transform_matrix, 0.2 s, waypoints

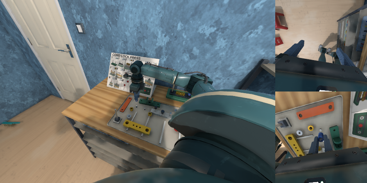R 465 -387 920, 0 0 -100, 44 -90 0, 18. L 365 301 1076, 17 3 -99, 17 -99 0, 110. Base. Head -42 38. Camera 93 -58 1356, 58 -53 -62, -67 -74 0
right matrix: 0.900 0.436 0.003 0.465 0.436 -0.900 -0.001 -0.387 0.002 0.002 -1.000 0.920; gripper: 0.018
left matrix: 0.971 0.169 0.170 0.365 0.167 -0.986 0.031 0.301 0.172 -0.001 -0.985 1.076; gripper: 0.110
base: 0.000 0.000 0.000
head: -0.734 0.666

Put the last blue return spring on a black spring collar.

right matrix: 0.900 0.435 -0.001 0.458 0.435 -0.900 0.000 -0.402 -0.001 0.000 -1.000 0.950; gripper: 0.000
left matrix: 0.971 0.169 0.170 0.365 0.167 -0.986 0.030 0.301 0.173 -0.001 -0.985 1.076
head: -0.732 0.666
